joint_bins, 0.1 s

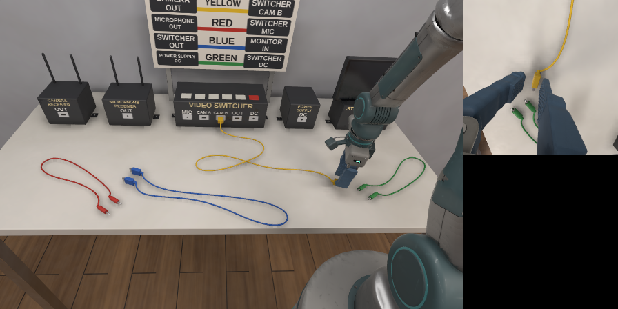R joints -14 22 133 -3 21 104, 427 97 40, 9 0 -100, 100 5 9, 29. Torso joints 123. Base. Camera -233 268 637, 71 19 -68, 30 -95 5

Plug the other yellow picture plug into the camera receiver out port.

128 129 128 128 127 128 84 128 128 128 128
